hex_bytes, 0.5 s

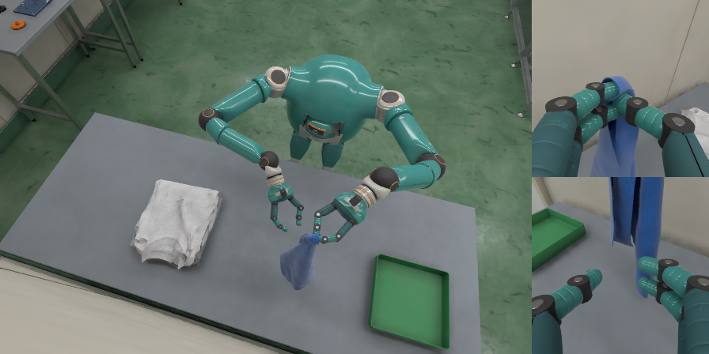R 95 992 344, 33 44 -84, -93 0 -37, 36, tips 0 -27 146, 12 26 147, -12 26 147. L 135 736 225, -78 17 -60, -61 0 80, 0, tips 0 1 142, 12 -4 145, -12 -1 144. Base. Camera 1218, 1 88 47, 100 -1 0

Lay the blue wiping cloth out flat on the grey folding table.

87D7218EF8538207D4BB880080C80080080080080080080077C71F80F8427EB804FFF800800800800800800800800800800800800
